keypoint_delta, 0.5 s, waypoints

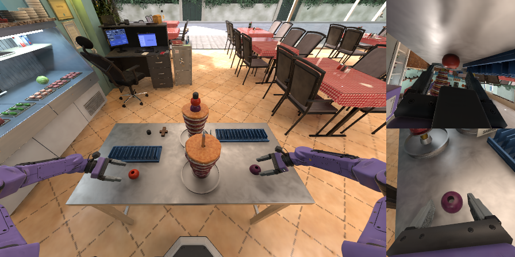R 385 671 367, -70 70 12, 17 0 99, 78. L -387 654 329, 84 54 8, -10 0 100, 78. Base. Head 0 45. Camera 717, 0 70 71, 100 0 0

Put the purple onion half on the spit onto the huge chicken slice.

R484523502500501502500499502 L500500500500500500499500500 B500500501 E505500
